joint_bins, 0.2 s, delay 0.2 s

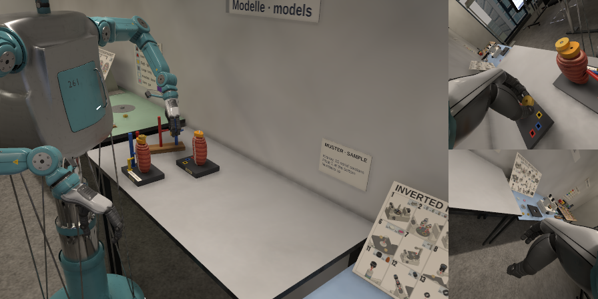R joints -17 58 -5 120 30 -53 36, 367 -370 176, 1 0 -100, 100 0 1, 65, tips 15 7 125, 21 87 126, 4 87 125. L joints -6 89 -40 119 -93 16 146, 280 338 165, 1 0 -100, -63 78 -1, 19, tips 15 -28 124, 21 -64 125, 4 -60 125. Torso joints 492. Base. Camera 851 -1048 750, -22 89 -41, 97 25 0

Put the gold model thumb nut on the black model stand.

128 128 128 128 128 128 128 174 128 128 128 128 128 128 128 128 128 137 126 137 126 126 143 141 12 128 128 128 128 128 128 128 128 128 128 128 128 128
